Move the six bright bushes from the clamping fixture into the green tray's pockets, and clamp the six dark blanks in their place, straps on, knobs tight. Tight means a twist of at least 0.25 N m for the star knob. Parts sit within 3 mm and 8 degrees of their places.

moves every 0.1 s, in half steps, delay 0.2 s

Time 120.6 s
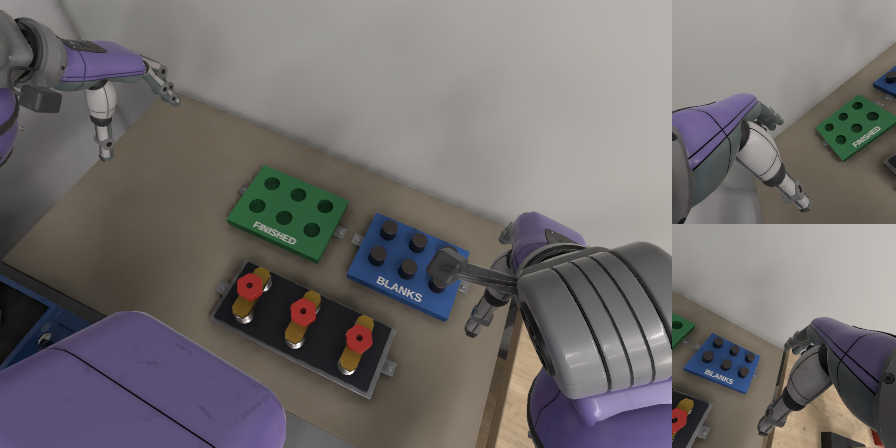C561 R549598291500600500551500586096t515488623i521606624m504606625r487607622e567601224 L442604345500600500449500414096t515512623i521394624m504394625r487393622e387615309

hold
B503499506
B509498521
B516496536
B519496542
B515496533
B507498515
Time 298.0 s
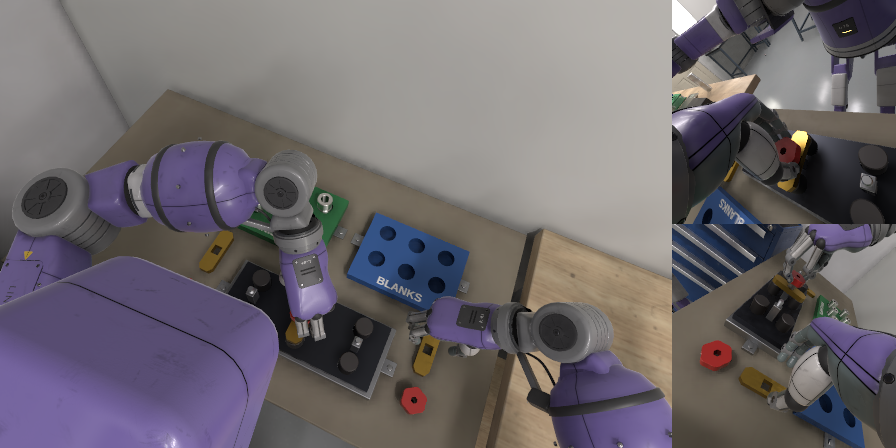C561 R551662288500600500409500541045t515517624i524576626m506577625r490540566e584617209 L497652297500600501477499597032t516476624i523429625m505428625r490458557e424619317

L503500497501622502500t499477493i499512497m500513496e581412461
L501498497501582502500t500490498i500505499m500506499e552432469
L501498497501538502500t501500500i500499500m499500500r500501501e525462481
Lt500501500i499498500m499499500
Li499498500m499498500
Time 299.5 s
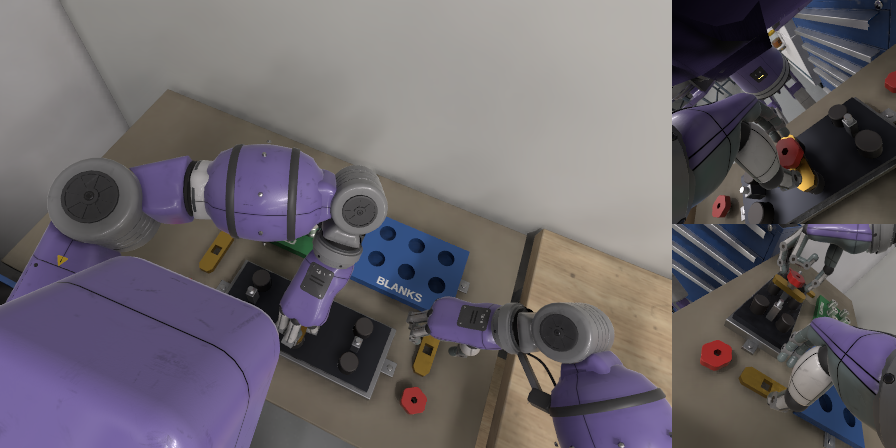C561 R551662288499600500409500541045t515517624i524576626m506577625r490540566e584617209 L497652297500600501537499593051t515487624i523421625m506420625r490460565e439603312

L500500500499376498500
L498498501499378498500
L498498501499384498500
L500498500499392498500
L502498499499402496500e464416452
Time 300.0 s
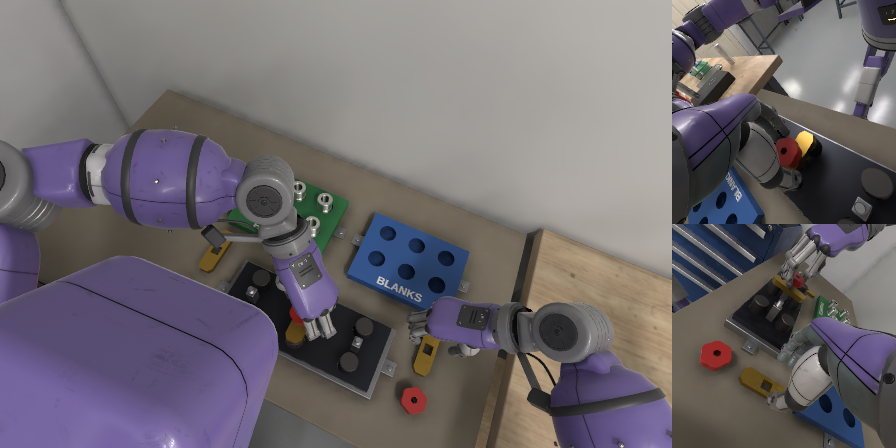C561 R551661288499600500409500541045t515517624i524576626m506577625r490540566e584617209 L497652297499600501433499574051t515487624i524420625m506420625r490460566e411598313

L500498500499414496500
L499500498499430498500e502430456
L499500498500438500500e506466478
L500500500500438500500e510486492
L500500500500428500500e518498502
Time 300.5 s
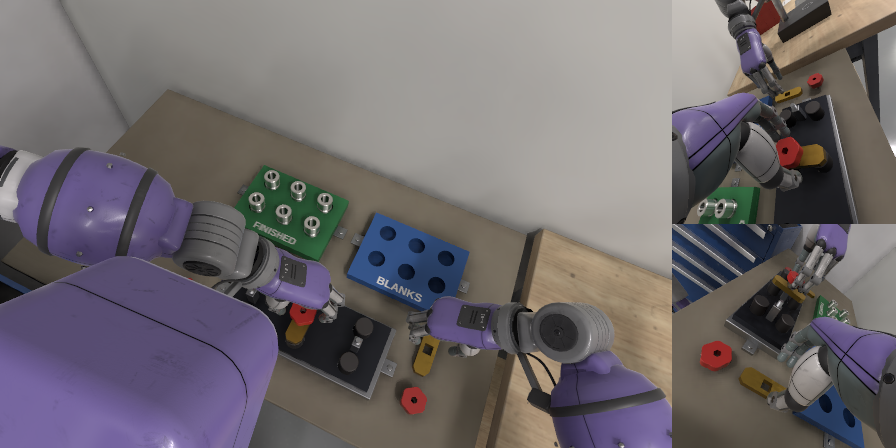C561 R551661288499600500409500541045t515517624i524576626m506577625r490540566e584616209 L497652297500600500400500498051t515487624i524420625m506420625r490460566e403578302

L500500500500420500500e531512513
L502500499502412499500e548522524
L503500501502398499500e579534531
L503500501500386500500e604548534
L502500499499382503500e620528510
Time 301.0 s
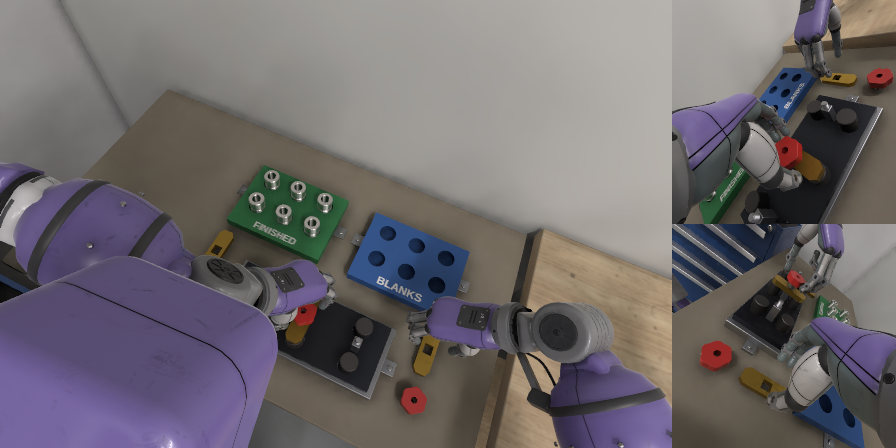C561 R551661288500600500409500541045t515517624i524576626m506577625r490540566e584616209 L497652297500600500424500435051t515487624i524420625m506420625r490460566e410579303

L499502496499388503500t500496500i500503500m500503500
L499502496501430502500t500491500i500509500m500509500
L497502499501484502500t500488500i500512500m500512500
L498502501501548502500t500489500i500511500m500511500
L499502498501596502500t500499499i499499500m500500499e413542537
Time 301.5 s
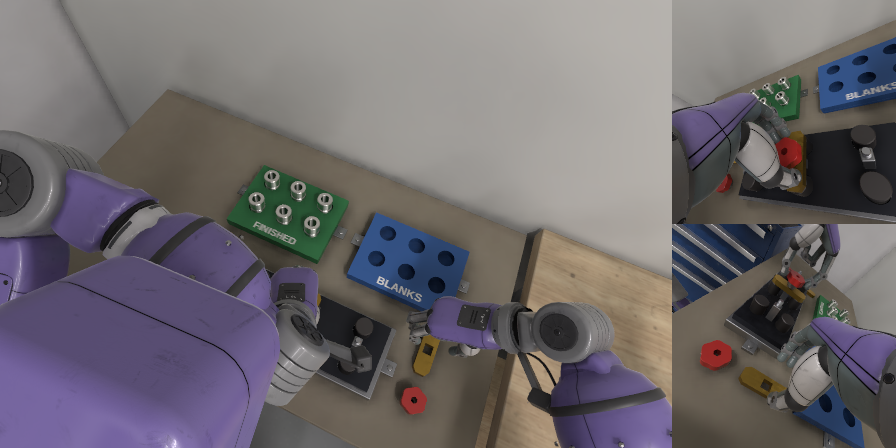C561 R552662288500600500409500541045t515517624i524576626m506577625r490540566e584616209 L498652297501600500506500400044t515483624i524424625m506424625r490460566e434584305

L499502498500618500500t501487497i498503499m500504497r500499498
L499502498498620501500t502476493i498510497m500510495r500500497
L499500498500612500500t501473492i498514497m500513496r500500497
L500500500499606498500t501472491i499516496m500515495r500500497
L500500500499600498500r500500497e441542502
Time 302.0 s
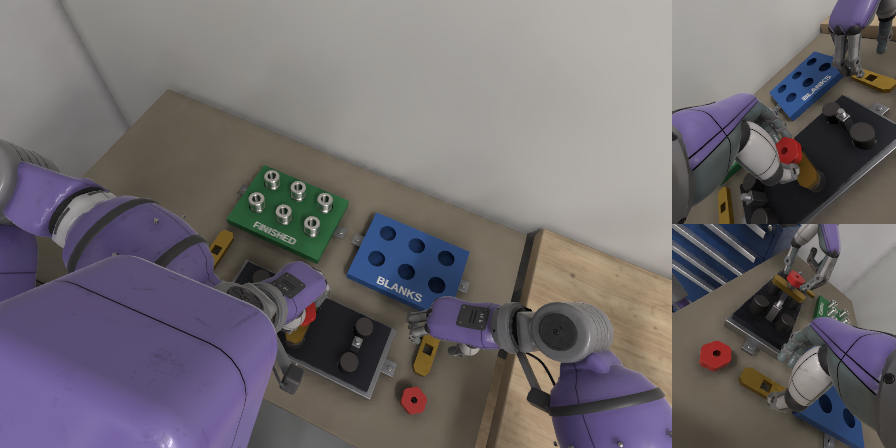C561 R551661288500600500409500541045t515517624i524576626m506577625r490540566e584616209 L497652297499600500434499425034t516477624i524427625m506428625r490459564e413595312

L500498500499598498500r500500497
L500498500500592500500r500500497
L500500500500596500500
L500500500500600500500r500499498
L500500500500606500500
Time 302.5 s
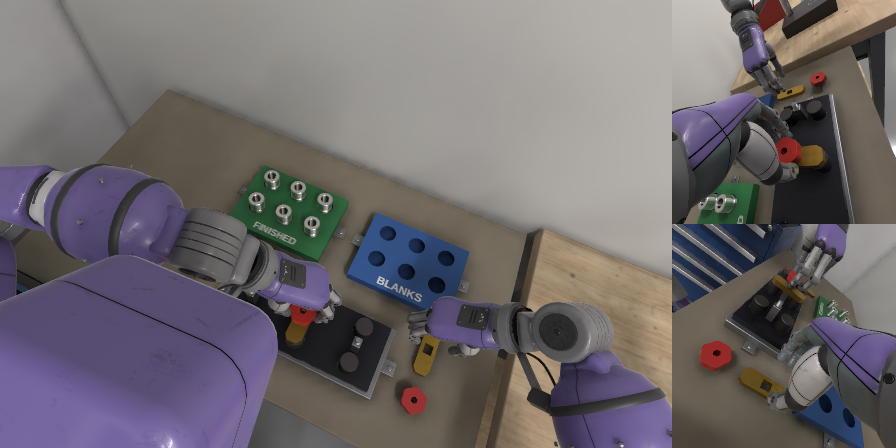C561 R551661288500600500409500541045t515517624i524576626m506577625r490540566e584616209 L497652297500600500400500508033t515477624i525429625m505429625r490460559e400607314

L500500500500614500500
L500500500500624500500r500499499
L500500500500622500500e614510500
L501500497500620500500
L501500497503622501500r499499499e611480482
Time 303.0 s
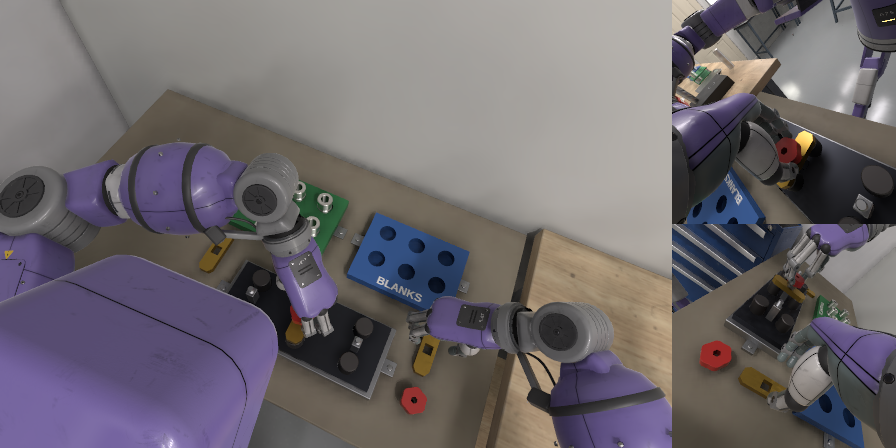C561 R551661288500600500409500541045t515517624i524576626m506577625r490540566e583616209 L497652297501600500454500589032t515477624i525429625m505429625r490458557e418618317

L501500497503624501500e601446473
Re502506499 L499500498503622501500t502475492i497513497m501513496e580416464
L499500498503590501500t500488498i499506499m500506499e556426467
L497500499503542503500t499500500i500499500m500499500r501501501e524454480
Lt498501500m500498500
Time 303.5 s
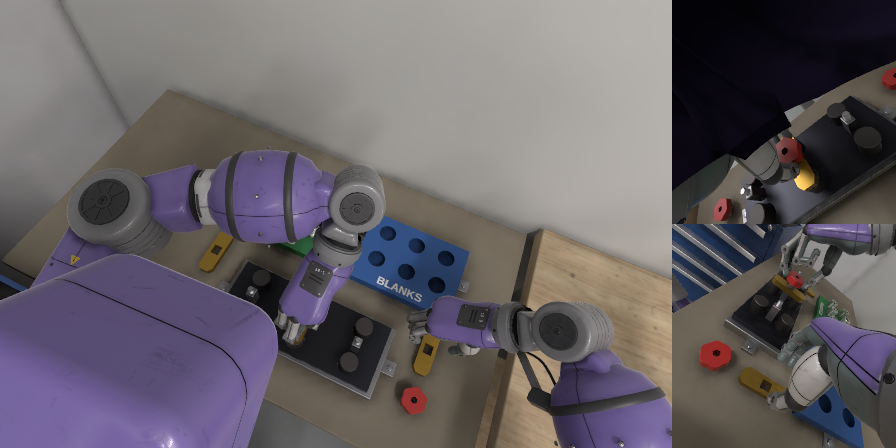C561 R551661288500600500409500541045t515517624i524576626m506577625r490540566e584616209 L497652297501600498560500580033t516477624i525429625m506430625r489457556e443609312

L498500501503502501500t498501500i500498500m500497500
Li500498500m500497500
Lt499502500i500496500m500496500
Lt499507499i499493500m500494500r500501504
Lr500501505
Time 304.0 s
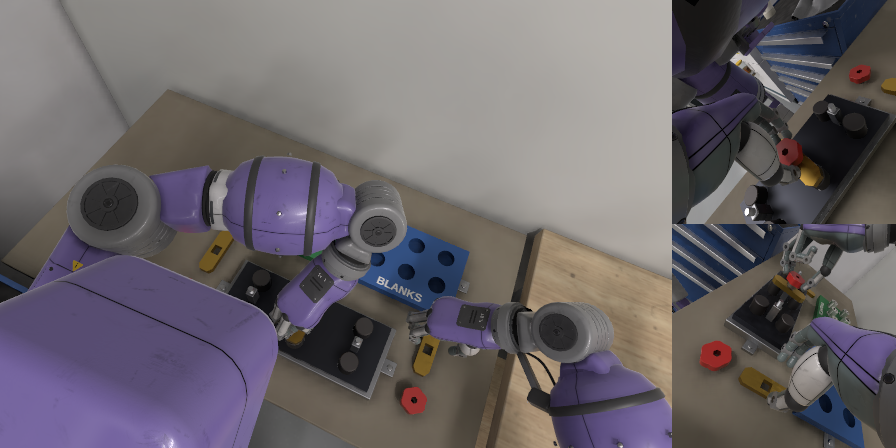C561 R551661288500600500409500541045t515517624i524576626m506577625r490540566e584617209 L497652297500600499573500568039t516481625i525427625m505427625r490458557e447604310

L500500500500482500500t500504500m501497500r500502506
L500500500500436500500r500501505e462496513
L498500501500396500500t500499500r500500504
L497500503500382500500t500499500e410494523
L498500501500378500500
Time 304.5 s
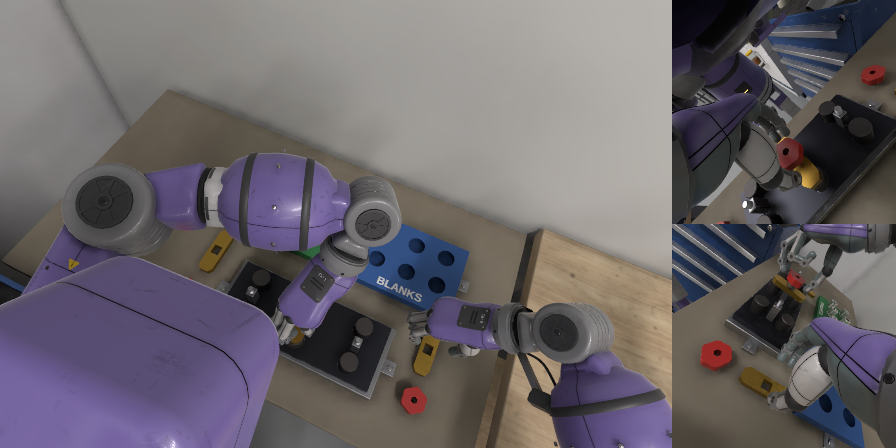C561 R551662288499600500409500541045t515517624i524576626m506577625r490540566e584617209 L497652297500600500558500581052t515487624i524420625m506421625r490460563e443603311

L500500500500378500500e389482508
L500498500499378498500
L498498501499380498500
L500498500499382498500
L500498500499390496500
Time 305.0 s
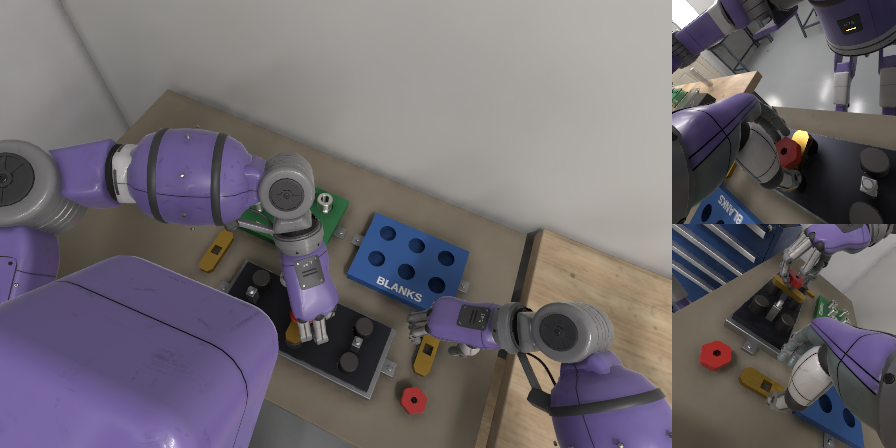C561 R551661288499600500409500541045t515517624i524576626m506577625r490540566e584617209 L497652297499600501453499588051t515486624i524420625m506420625r490459566e417600314

L501498497499398496500e459416452
L499498498499414498500
L499498498500430500500e503424454
L499500498500438500500e505460474
L498502501502440499500e505486491
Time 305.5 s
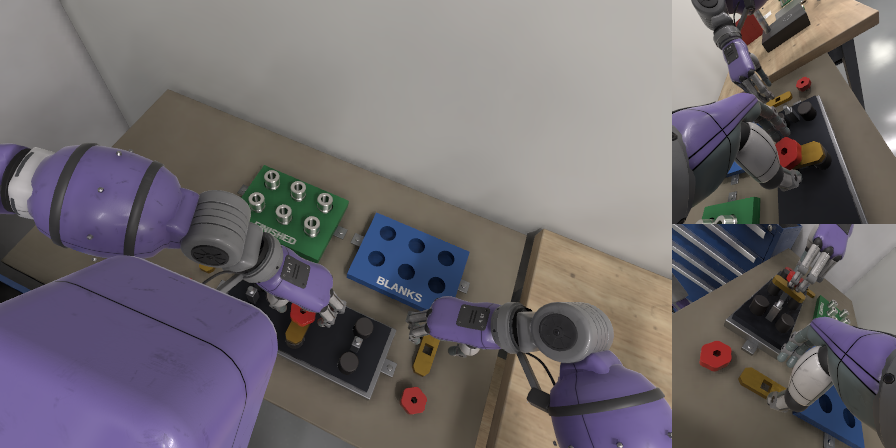C561 R551661288499600500409500541045t515517624i524576626m506577625r490540566e584617209 L497652297499600500401499512051t515486624i524420625m506420625r490459566e403582304

L500500500502432499500e513496501
L502500499500422500500e528506510
L503500501500414500500e543518522
L501500502502402499500e571536532
L501500502502386499500e600550535
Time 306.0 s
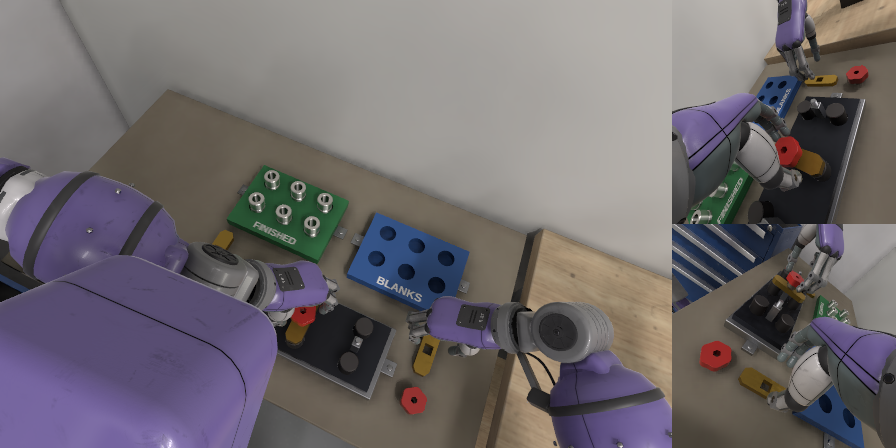C561 R551661288500600500409500541045t515517624i524576626m506577625r490540566e584617209 L497652297499600500412499452051t515486624i524420625m506420625r490459566e406577302

L502502499500378500500e619534517
L502502499500382500500t500498500i500502500m500502500
L501500497501420502500t500492500i500508500m500508500
Lt500488500i500512500m500512500
L497502499499536503500t500489500i500512500m500512500
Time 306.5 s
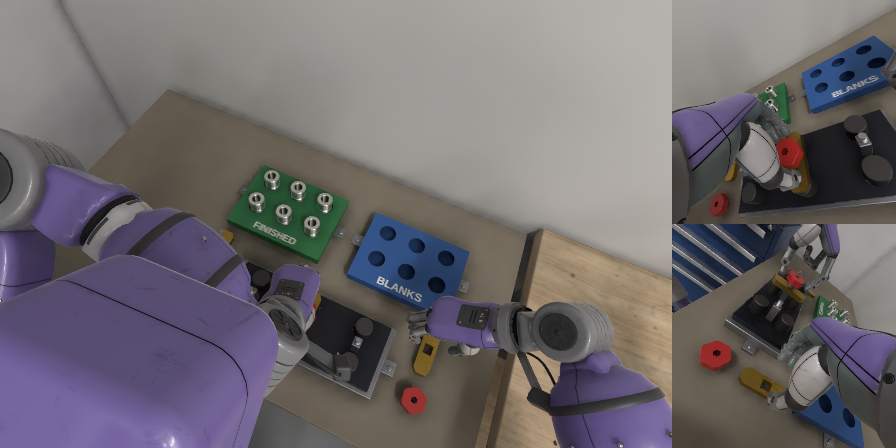C561 R551661288500600500409500541045t515517624i524576626m506577625r490540566e584617209 L498652297501600500494500400050t515486624i524421625m506421625r490459566e431585306

L498502501499590503500t500501500i500501500m500499500e420534532
L497502499500616500500t500491498i499503499m500504498e389560540
L499502498500620500500t501479494i498509497m499509496r500500497
L499500498500616500500t502471491i498515496m499514495
L499500498499610498500r500500497e410548506
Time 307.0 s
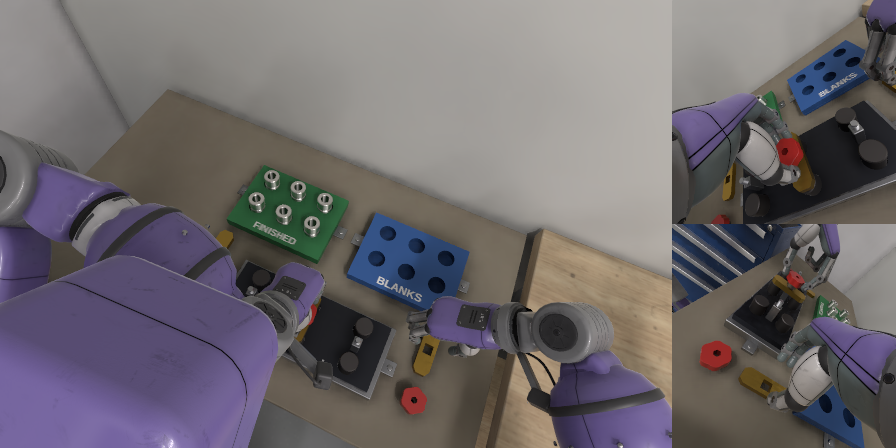C561 R551662288499600500409500541045t515517624i524576626m506577625r490540566e584617209 L497652297500600500456500410036t516479624i524428626m506428625r490459566e420591310

L499500498499606498500t502472491i498517496m500515495r500500497
L500500500497598499500
L500500500497594499500r500500497
L500500500499598498500
L499500498500600500500r500499497
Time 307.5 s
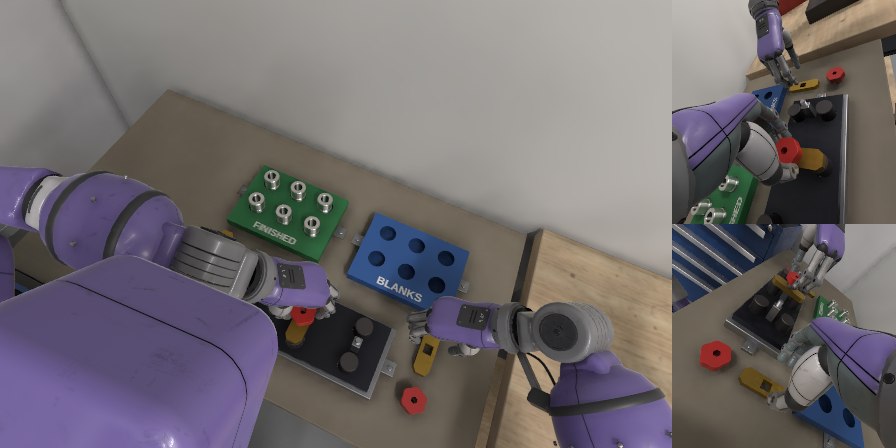C561 R551661288500600500409500541045t515517624i524576626m506577625r490540566e584617209 L497652297499600500401499488033t515477624i524429625m506429625r490459561e401604313

L499500498500606500500
L500500500500616500500
L500500500500622500500r499499499
L499500498500622500500e612512501
L499500498502622499500
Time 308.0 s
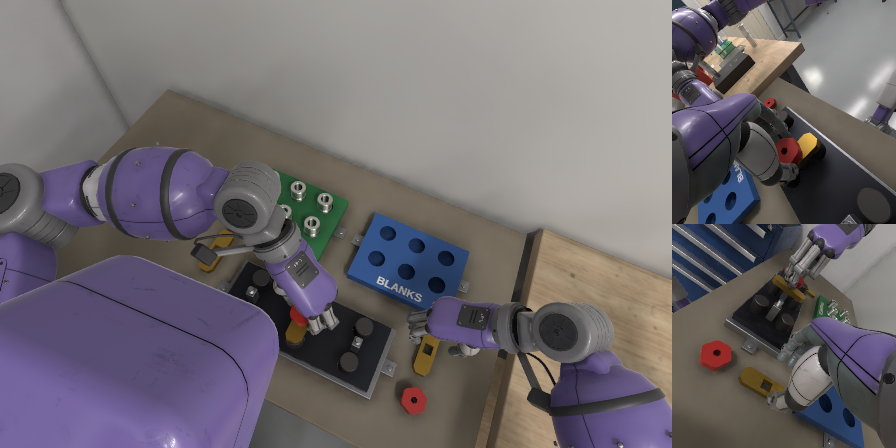C561 R551661288500600500409500541045t515517624i524576626m506577625r490540566e584617209 L497652297500600500433500574033t515477624i524429625m506430625r490458557e412617317

L499500498502622499500e607486483
L499500498503622501500e597450474
Re498500501 L500500500503620501500t503473492i498514496m500512496r500499499e582414463
L500500500503594501500t501486497i499507498m500506498e559420466
L498500501503546501500t499500500i500499500m500499500r500501500e526450479
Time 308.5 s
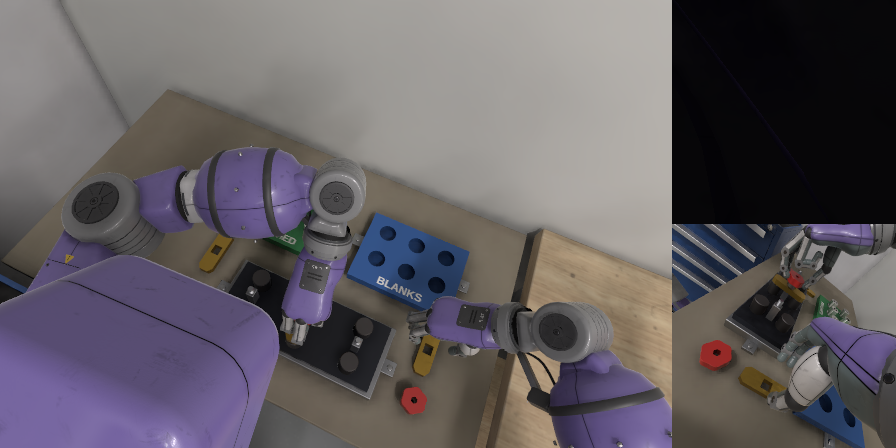C561 R551662288500600500409500541045t515517624i524576626m506577625r490540566e584617209 L497652297501600499538501593033t515478624i524430625m506431625r489458556e439615314

L498500501t499501500r500501501
Lt498501500i500499500m500498500
Lt499501500i500498500m500498500
Lt499502500i500497500m500496500
Lt500507500i500493500m500492500r500501504
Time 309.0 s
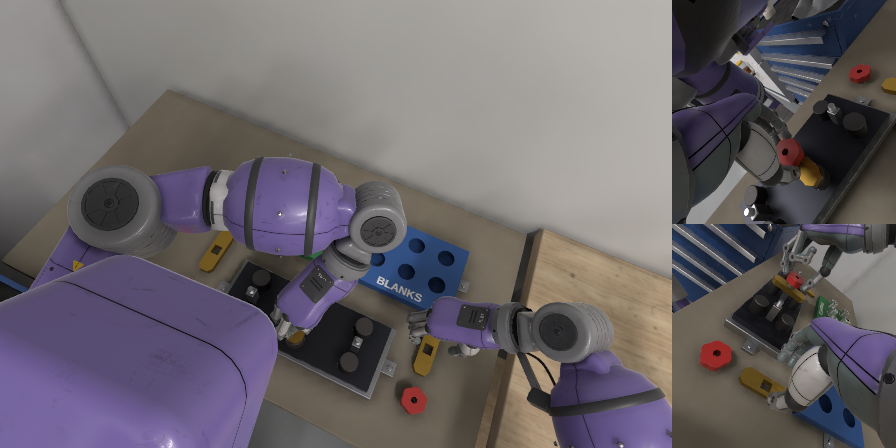C561 R551661288500600500409500541045t515517624i524576626m506577625r490540566e584617209 L497652297500600499573501568038t515481624i524428625m505429625r489458557e447604310

Lt500506500r500501505
L500500500500486500500t500503500m501496500r501501505
L500500500500442500500r501501505
L498500501500400500500r500501504e431496521
L499500503500380500500
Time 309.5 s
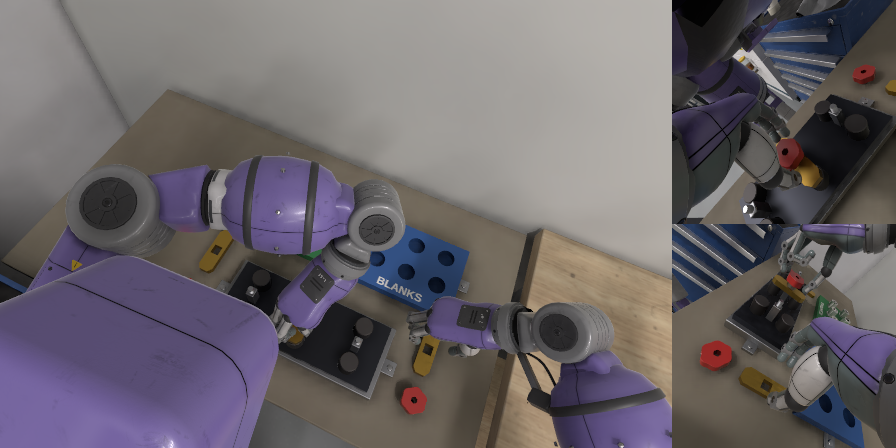C561 R551661288499600500409500541045t515517624i524576626m506577625r490540566e584617209 L497652297500600500567500574051t515487624i524421625m506421625r490459562e446604310

L498498501500378500500e399484517
L500498500499376498500r500500501
L500498500499378498500e388478499
L498500501499378498500
L500498500499380498500
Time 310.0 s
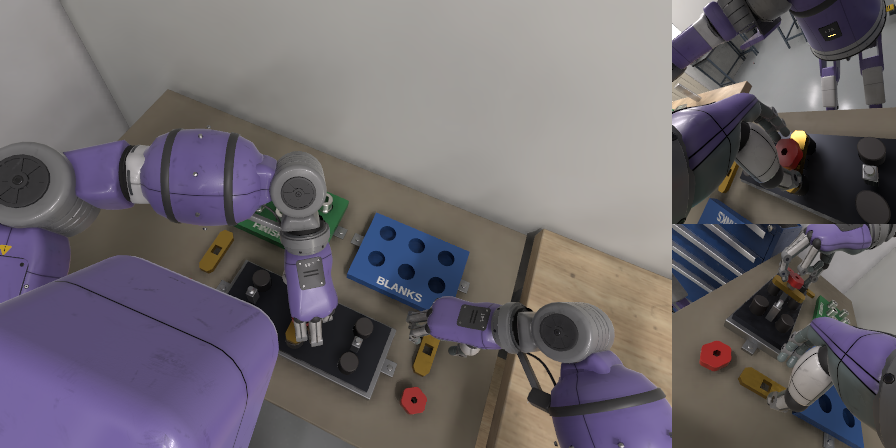C561 R551661288499600500409500541045t515517624i524576626m506577625r490540566e584617209 L497652297500600501466499594051t515486624i524421625m507421625r490460566e423601314

L501498497499390498500
L501498497499400496500
L502498499499412496500e486404443
L499498498499428498500e503418449
L499500498500436500500e505454470
